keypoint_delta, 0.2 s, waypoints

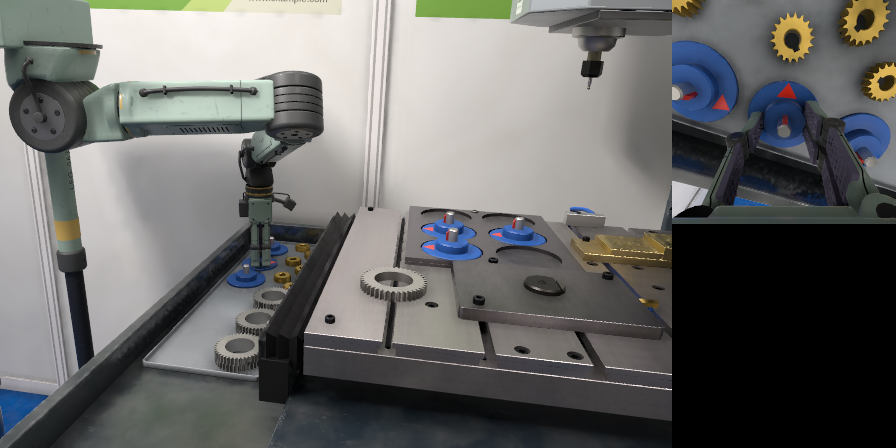R -166 442 1159, 0 100 0, 21 0 -98, 45. Base. Camera 1111, 1 29 96, 100 -4 0

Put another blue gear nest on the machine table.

R502475498501500490497500511
